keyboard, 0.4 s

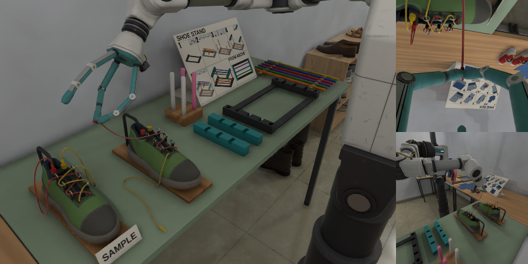R -217 350 599, -34 68 -65, 61 -37 -70, 61, tips 0 -4 199, 4 4 199, -87 50 198. Camera 1419, 0 54 84, 100 -1 0

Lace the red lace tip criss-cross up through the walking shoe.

> a1 r3 s2 x1
